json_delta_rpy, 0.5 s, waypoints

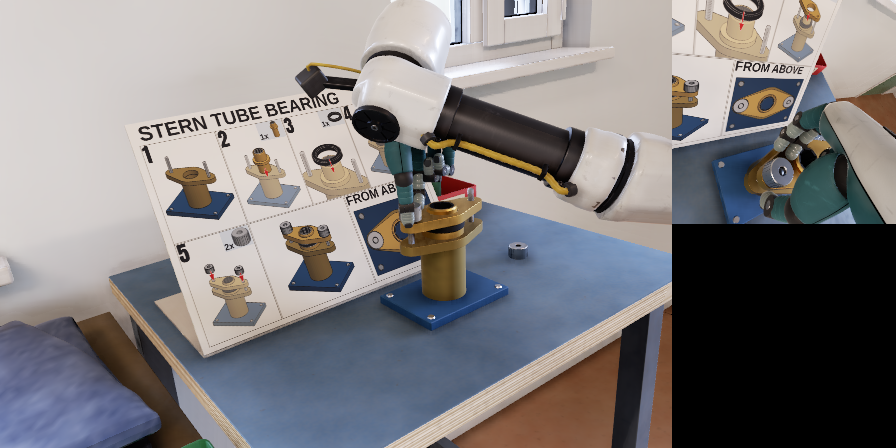R 412 -338 144, 0 0 -100, 0 -100 0, 41, tips 15 19 124, 24 75 125, 6 74 125, -10 40 62, -21 39 56. Base. Camera 340 350 383, 22 -91 -34, -98 -20 -9

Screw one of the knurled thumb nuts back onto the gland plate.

{"arm": {"position": {"x": 0.6, "y": -0.2, "z": 0.5}, "rotation": {"roll": 0.1, "pitch": 0.0, "yaw": 6.0}, "grip": 0.42, "thumb": {"thumb_x": -0.3, "thumb_y": 0.0, "thumb_z": 0.0}, "index": {"index_x": 0.0, "index_y": -0.1, "index_z": 0.0}, "middle": {"middle_x": -0.1, "middle_y": 0.3, "middle_z": 0.0}, "ring": {"ring_x": 0.1, "ring_y": -0.1, "ring_z": 4.6}, "little": {"little_x": -0.1, "little_y": 0.5, "little_z": 3.6}}, "base": {"forward": -0.1, "left": 0.0, "turn_left": 0.0}}
